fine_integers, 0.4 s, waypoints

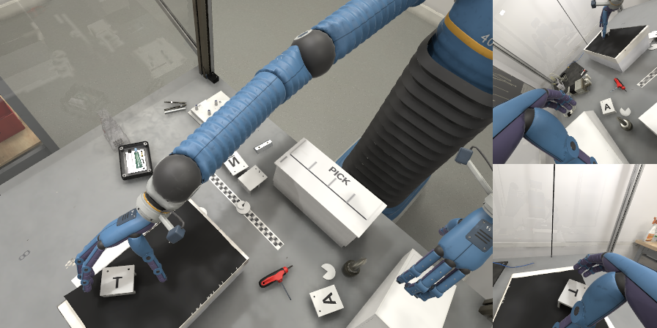R 1197 -183 168, 44 41 -79, 79 -61 12, 116, tips 15 -27 139, 23 111 142, 6 111 142, -10 112 138. L 766 187 253, 0 0 -100, -100 0 0, 116, tips 15 27 139, 23 -111 142, 6 -111 142, -11 -112 137. Camera 1140 43 851, -38 -32 -87, -72 69 5
119733,-18307,16845,-25067,-12974,-9206,11620,1517,-2686,13873,2315,11111,14221,604,11110,14198,-1046,11158,13758,76633,18704,25254,22205,-22206,-33,11620,1508,2677,13883,2305,-11092,14216,602,-11081,14210,-1054,-11150,13746

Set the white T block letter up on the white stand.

119608,-18232,14024,-25138,-12953,-9177,11620,1517,-2486,13973,2315,10811,14221,604,10810,14198,-1046,10858,13758,76646,18711,25231,22211,-22211,-30,11620,1508,2677,13883,2305,-11092,14216,602,-11081,14210,-1054,-11150,13746
